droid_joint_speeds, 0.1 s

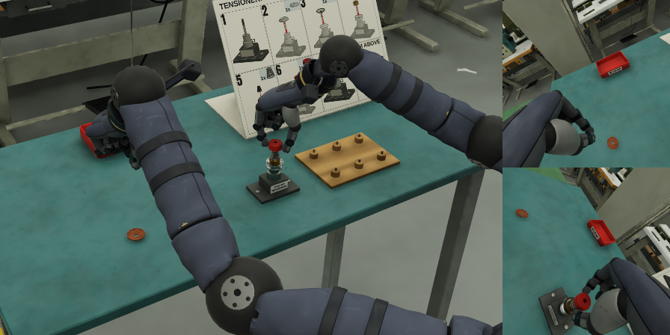R joints 80 4 -47 59 46 -83 16, 700 1 111, 0 0 -100, 91 42 0, 17, tips 16 25 125, 15 67 126, 6 45 70, -10 41 63, -21 41 56. L joints 89 31 -49 52 61 -82 16, 736 291 183, 1 -18 -98, -100 0 -1, 0, tips 14 -42 125, 17 -52 126, 7 -45 65, -10 -43 57, -22 -42 52. Torso joints 551. Base. Camera -95 804 852, 60 -56 -58, -67 -74 3

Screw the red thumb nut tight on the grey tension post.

[0.00, 0.00, 0.00, 0.01, 0.00, 0.00, 0.00, 0.84, -0.060, 0.027, 0.000, 0.067, -0.026, -0.001, 0.000, 0.000, 0.000, 0.000, 0.000, 0.000, 0.000, 0.000, 0.000, 0.00, 0.01, 0.00, 0.01, 0.00, 0.00, 0.00, 1.00, 0.000, 0.000, 0.000, 0.000, 0.000, 0.000, 0.000, 0.000, 0.000, 0.000, 0.000, 0.000, 0.000, 0.000, 0.000, 0.000, 0.000, 0.000, 0.00]
